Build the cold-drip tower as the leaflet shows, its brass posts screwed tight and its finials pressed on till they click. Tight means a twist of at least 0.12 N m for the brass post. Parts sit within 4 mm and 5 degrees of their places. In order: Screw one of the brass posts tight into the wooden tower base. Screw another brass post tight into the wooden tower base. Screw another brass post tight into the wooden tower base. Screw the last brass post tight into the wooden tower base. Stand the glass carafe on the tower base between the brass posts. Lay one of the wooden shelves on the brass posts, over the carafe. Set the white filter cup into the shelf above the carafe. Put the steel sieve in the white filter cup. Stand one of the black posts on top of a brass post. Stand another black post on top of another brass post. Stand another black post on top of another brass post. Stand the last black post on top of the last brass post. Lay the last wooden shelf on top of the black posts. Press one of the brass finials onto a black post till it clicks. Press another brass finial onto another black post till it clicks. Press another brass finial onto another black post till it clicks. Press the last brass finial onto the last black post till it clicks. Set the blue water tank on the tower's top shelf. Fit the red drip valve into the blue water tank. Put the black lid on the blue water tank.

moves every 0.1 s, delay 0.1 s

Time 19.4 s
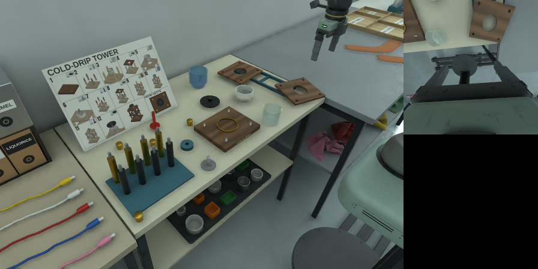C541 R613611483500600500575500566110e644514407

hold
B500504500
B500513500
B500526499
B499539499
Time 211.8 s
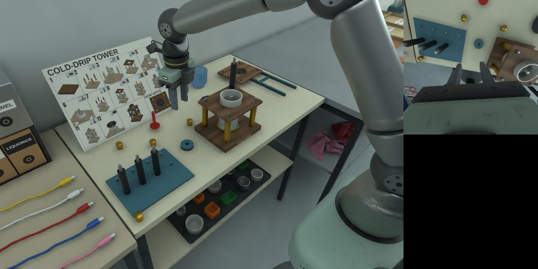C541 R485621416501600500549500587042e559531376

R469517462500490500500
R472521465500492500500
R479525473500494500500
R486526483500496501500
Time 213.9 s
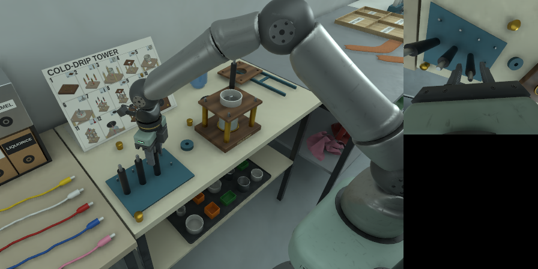C541 R467654394500600500532500595042e540546374

hold
hold
hold
hold
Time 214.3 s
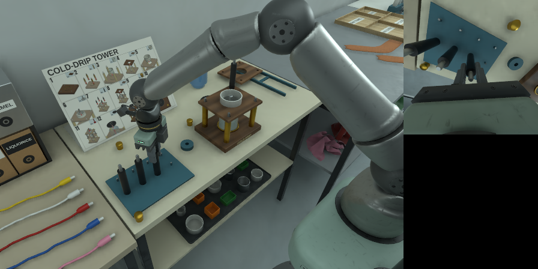C541 R467654394500600500532500595021e540546374

hold
R500490500
R501479501
R505470506500502500500
R510467513500504500500
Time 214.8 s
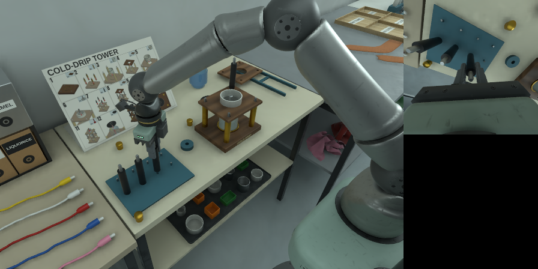C541 R468648395500600500532500595021e542544374

R517468522500506500500
R522472529499508500500
R525477534499509500500
R527479536500510499500
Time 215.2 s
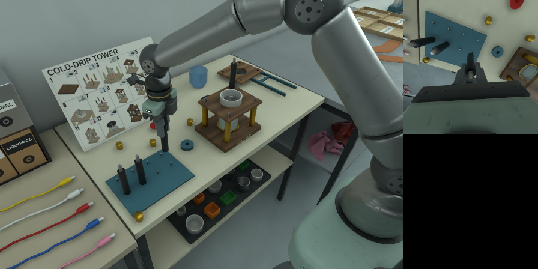C541 R476635405500600500542500591021e550537375

R527477537500510499500
R526475537500510500500
R526476538500510500500
R526477539500510500500
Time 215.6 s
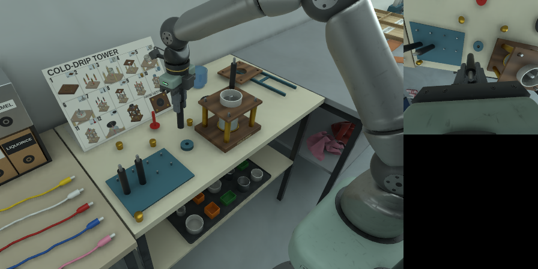C541 R488624422500600500555500583021e558532378

R525479538500509500500
R525479537501509500500
R525481536501510500500
R523486535500510500500
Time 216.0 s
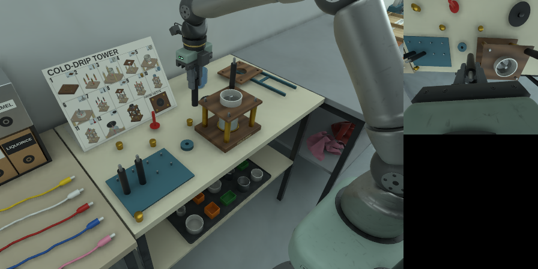C541 R499615439500600500567500574021e564530382

R519497530500508500500
R515506522500506499500
R508509512
R501509504500501500500
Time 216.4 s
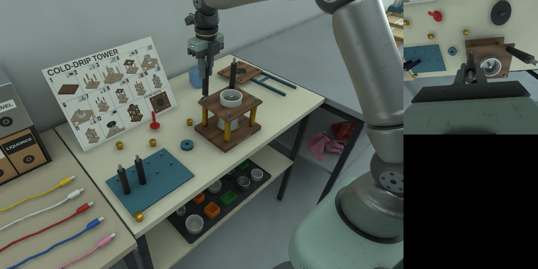C541 R507614450501600500575500566021e566532387

R499506501
hold
R500500501
R500500500
hold
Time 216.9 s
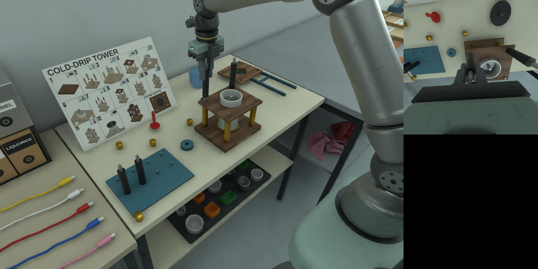C541 R506616451500600500575500566021e566533388

hold
R500500500
R500502500
R500504499501500500500
R500504499
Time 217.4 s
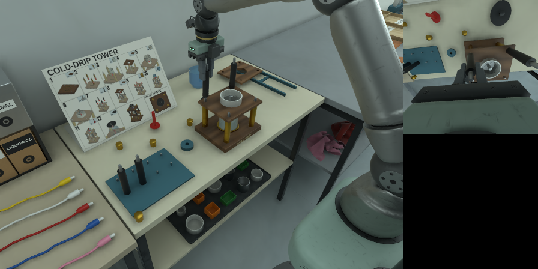C541 R507617451500600500575500566021e566533388

R500504499
R500505500
R500505500
R500504499
